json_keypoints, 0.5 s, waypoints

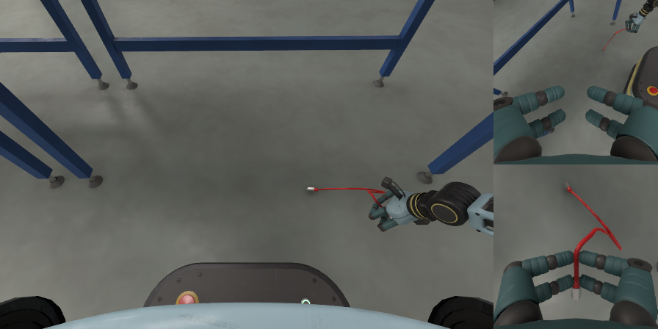R 377 -382 163, 32 14 -94, 67 -73 12, 3, tips 19 -8 108, 19 10 108, -19 11 108, -19 -10 107. L 381 382 561, 45 -60 -66, -86 -50 -13, 26, tips 19 21 109, 19 -21 109, -19 -21 109, -19 21 109. Base. Head 0 57. Camera 121 0 799, 54 0 -84, 0 -100 0
{"right": {"points": [337.8, -399.2, 275.5, 369.0, -374.2, 161.8, 384.2, -390.7, 164.7], "thumb": [18.5, -8.5, 107.9], "index": [18.6, 10.3, 108.0], "middle": [-18.6, 11.1, 107.6], "ring": [-18.6, -9.8, 107.4]}, "left": {"points": [326.8, 453.3, 640.6, 361.3, 370.0, 558.1, 400.6, 393.0, 564.2], "thumb": [18.6, 21.0, 109.2], "index": [18.6, -21.2, 109.2], "middle": [-18.6, -21.2, 109.0], "ring": [-18.6, 21.2, 109.1]}, "base": [0.0, 0.0, 0.000], "head": [0.000, 0.997]}

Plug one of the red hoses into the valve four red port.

{"right": {"points": [277.6, -408.1, 375.1, 346.6, -378.4, 281.0, 361.7, -378.4, 294.2], "thumb": [18.6, 0.2, 101.7], "index": [18.6, -2.9, 98.7], "middle": [-18.6, -1.0, 98.5], "ring": [-18.6, 1.6, 98.4]}, "left": {"points": [327.4, 453.8, 640.4, 360.9, 370.1, 557.8, 401.1, 393.1, 564.0], "thumb": [18.6, 21.1, 109.6], "index": [18.6, -21.0, 109.3], "middle": [-18.6, -20.9, 108.9], "ring": [-18.6, 20.6, 109.2]}, "base": [-0.2, 0.0, 0.000], "head": [-0.002, 0.996]}
